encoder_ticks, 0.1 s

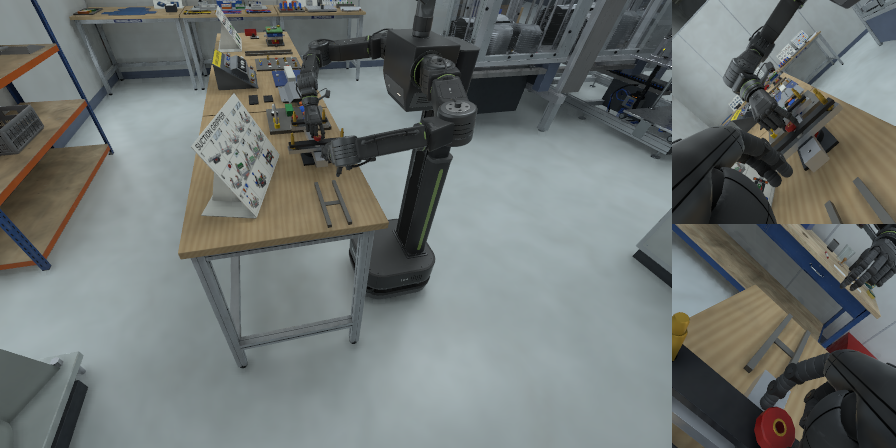R joints 81 27 -93 101 94 -49 -21, 445 48 1013, -2 1 -100, 0 100 1, 7, tips -5 26 104, 29 54 104, 5 37 58, -8 35 52, -18 34 47. L joints 82 77 -91 82 147 -80 -95, 445 355 1070, -1 -34 -94, -1 94 -34, 52, tips 13 -7 105, 20 -71 106, 6 -72 105, -9 -34 55, -18 -33 50. Torso joints 806. Base. Camera 655 1177 1595, -19 -71 -67, -97 23 2
2970,2357,992,3199,3120,1493,1812,7,-5,26,104,29,54,104,5,37,58,-8,35,52,-18,34,47,2976,2925,1016,2985,3720,1132,973,52,13,-7,105,20,-71,106,6,-72,105,-9,-34,55,-18,-33,50,806,0,0,2048

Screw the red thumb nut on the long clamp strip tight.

2970,2357,992,3199,3120,1493,1812,0,4,34,104,23,45,103,5,37,57,-8,35,52,-18,34,46,2976,2925,1016,2985,3720,1132,973,52,13,-7,105,20,-72,106,6,-72,105,-9,-34,56,-17,-33,50,806,0,0,2048
